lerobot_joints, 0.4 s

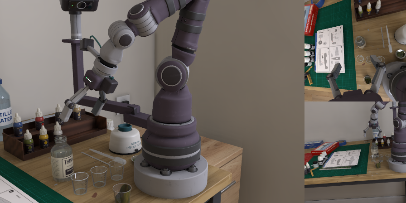R joints 56 -21 45 145 12 33 -117, 166 -107 175, 19 -47 -86, -98 -16 -12, 78. Camera 554 437 379, -72 -64 -26, -67 74 1
{"j1.pos": 55.9, "j2.pos": -21.1, "j3.pos": 44.7, "j4.pos": 145.1, "j5.pos": 12.4, "j6.pos": 32.6, "j7.pos": -116.9, "grip.pos": 85}

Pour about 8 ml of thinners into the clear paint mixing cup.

{"j1.pos": 56.2, "j2.pos": 17.4, "j3.pos": 43.3, "j4.pos": 136.1, "j5.pos": 42.4, "j6.pos": 15.9, "j7.pos": -123.5, "grip.pos": 85}
